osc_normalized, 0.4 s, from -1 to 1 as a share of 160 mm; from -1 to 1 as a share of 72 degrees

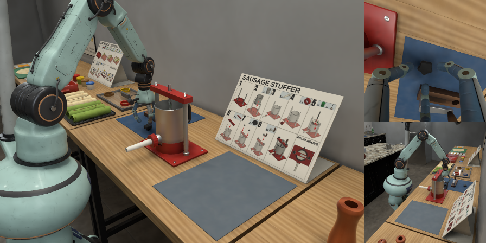R 430 147 54, 0 0 -100, 27 96 0, 56, tips 0 -36 146, 31 18 147, -31 18 146. Base. Camera -196 -913 566, 57 72 -40, 78 -62 -3

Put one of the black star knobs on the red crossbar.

[0.003, 0.000, -0.026, 0.000, 0.000, 0.000, 0.32, 0.000, 0.014, 0.000, -0.015, -0.006, 0.002, 0.016, -0.004, 0.001, 0.000, 0.000, 0.000]
